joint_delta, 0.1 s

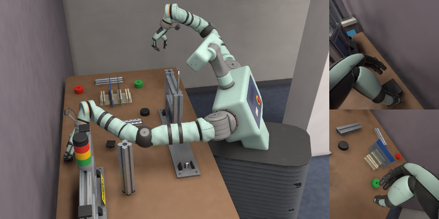R joints 130 86 -58 99 148 -123 62, 546 -255 264, -17 -15 -97, 86 46 -22, 22, tips 10 22 104, 18 57 105, 3 56 105. L joints 100 48 -43 47 66 -127 172, 790 413 58, 47 17 -87, 35 -94 0, 60, tips 12 -3 104, 18 -76 105, 3 -76 106. Torso joints 38. Base. Camera 75 1480 1142, 21 -79 -58, -97 -25 0

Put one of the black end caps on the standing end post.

R500500500500500500500499t500500500i500500500m500500501 L512477495452486506518501t500500500i500501500m500501500 B500500500
